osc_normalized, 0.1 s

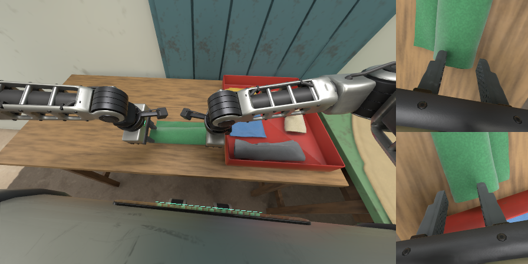R 349 -18 865, 25 6 -97, 97 3 25, 40. L 340 194 864, 25 -6 -97, -97 -3 -25, 40. Base. Head 5 58. Camera 109 6 1271, 53 5 -85, 9 -100 0

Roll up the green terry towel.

[0.000, 0.000, 0.000, 0.001, -0.006, -0.002, 0.28, 0.000, 0.000, 0.000, 0.000, 0.000, 0.000, 0.27, 0.000, 0.000, 0.000, 0.000, 0.000]
